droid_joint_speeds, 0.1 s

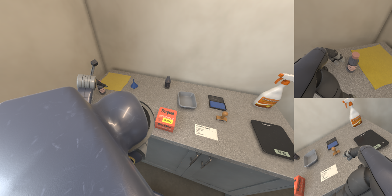R joints 19 40 -16 103 63 -94 43, 487 -53 263, -21 82 -53, 98 18 -10, 96, tips 15 -12 123, 24 105 124, 6 106 125, -10 40 66, -22 39 60. L joints -34 -50 121 105 30 -74 81, 46 720 192, 51 45 -73, 68 -73 3, 80, tips 15 1 124, 24 -95 126, 7 -94 125, -10 -40 66, -21 -39 59. Torso joints 656. Camera 68 75 612, 32 65 -69, 90 -45 0

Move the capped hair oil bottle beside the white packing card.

[0.00, 0.00, 0.00, 0.00, 0.00, 0.00, 0.00, 0.00, 0.000, 0.000, 0.000, 0.000, 0.000, 0.000, 0.000, 0.000, 0.000, 0.000, 0.000, 0.000, 0.000, 0.000, 0.000, -0.44, -0.14, 0.05, -0.71, -0.67, 0.13, 0.62, 0.16, 0.000, 0.000, 0.000, 0.000, 0.000, 0.000, 0.000, 0.000, 0.000, 0.000, 0.000, 0.000, 0.000, 0.000, 0.000, 0.000]
